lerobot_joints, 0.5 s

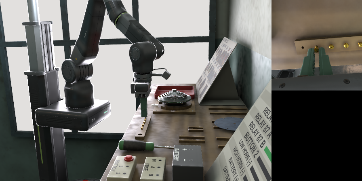R joints 22 39 86 0 55 -35, 502 -247 35, 0 0 -100, 23 -97 0, 8. Torso joints 424. Base. Camera 893 -1253 378, -38 90 -23, 93 38 -4
{"j1.pos": 21.8, "j2.pos": 39.5, "j3.pos": 85.7, "j4.pos": 0.0, "j5.pos": 54.6, "j6.pos": -35.2, "grip.pos": 7, "t1.pos": 423.9, "forward.pos": 0.0, "left.pos": 0.0, "turn_left.pos": 0.0}

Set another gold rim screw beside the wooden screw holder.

{"j1.pos": 21.7, "j2.pos": 39.7, "j3.pos": 85.9, "j4.pos": 0.0, "j5.pos": 54.2, "j6.pos": -35.1, "grip.pos": 0, "t1.pos": 423.8, "forward.pos": 0.1, "left.pos": -0.1, "turn_left.pos": 0.0}
